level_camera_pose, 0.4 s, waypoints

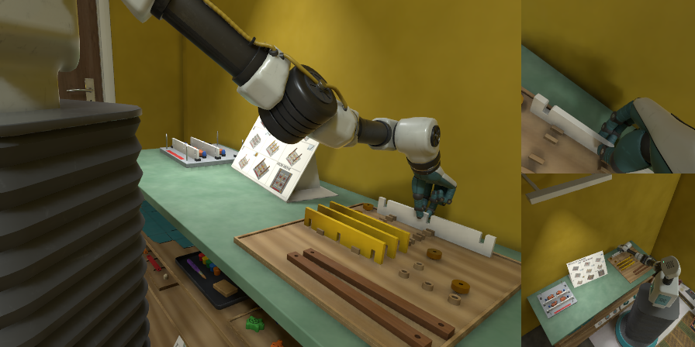R 405 295 770, 0 100 -1, 81 0 58, 2, tips 15 38 124, 24 56 125, 6 56 125, -10 40 61, -21 40 55. Base. Camera 1126, 1 27 96, 100 -5 0
R601574442500600499581500558002t500500500i500500500m500500500r500500500l500500500 B500500500

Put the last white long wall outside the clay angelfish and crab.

R601573442500600500581500558000t503524490i497488495m499488494r500500497l500501497
